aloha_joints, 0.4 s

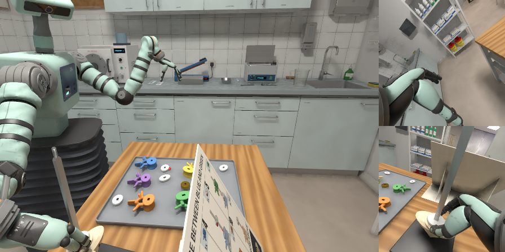R joints 4 45 73 80 106 -127 31, 268 -672 970, 22 43 -87, 89 -45 0, 16, tips 13 19 105, 13 58 106, 5 37 56. L joints 65 -15 25 108 42 -159 54, 535 167 1108, 0 0 -100, -100 0 0, 81, tips 13 10 103, 18 -89 104, 3 -90 105. Torso joints 271. Base. Camera 417 -988 1305, 17 91 -37, 98 -19 -1
[1.131, -0.259, 0.440, 1.881, 0.728, -2.777, 0.936, 1.00, 0.013, 0.010, 0.103, 0.018, -0.089, 0.104, 0.003, -0.090, 0.105, 0.068, 0.779, 1.281, 1.399, 1.851, -2.221, 0.548, 0.20, 0.013, 0.019, 0.105, 0.013, 0.058, 0.106, 0.005, 0.037, 0.056, 0.271, 0.000, 0.000, 0.000]

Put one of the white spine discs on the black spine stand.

[1.131, -0.259, 0.440, 1.880, 0.728, -2.777, 0.936, 1.00, 0.013, 0.010, 0.103, 0.018, -0.089, 0.104, 0.003, -0.090, 0.105, 0.069, 0.779, 1.279, 1.396, 1.848, -2.219, 0.544, 0.24, 0.013, 0.016, 0.105, 0.013, 0.060, 0.106, 0.005, 0.037, 0.057, 0.271, 0.000, 0.000, 0.000]
